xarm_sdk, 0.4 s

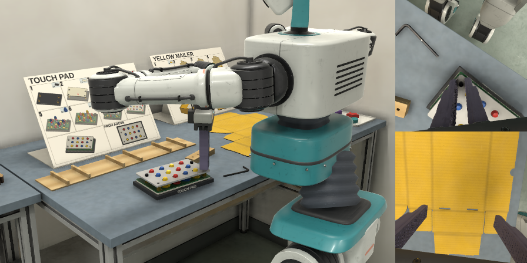R 331 -347 949, 0 0 -100, -97 23 0, 126. L 291 87 877, 0 0 -100, -56 83 0, 15. Base. Camera -446 1027 1354, 60 -74 -30, -78 -63 0
right.set_servo_cartesian([331.5, -347.1, 949.1, 179.9, 0.1, -103.4])
right.set_gripper_position(834)
left.set_servo_cartesian([291.2, 87.0, 876.8, -180.0, 0.0, -146.2])
left.set_gripper_position(99)
base.move(0.0, 0.0, 0.0)

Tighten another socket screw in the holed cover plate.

right.set_servo_cartesian([331.6, -347.0, 949.5, 179.9, 0.0, -103.4])
left.set_servo_cartesian([291.1, 87.1, 872.3, -180.0, 0.0, -114.6])
base.move(-0.1, 0.0, 0.0)
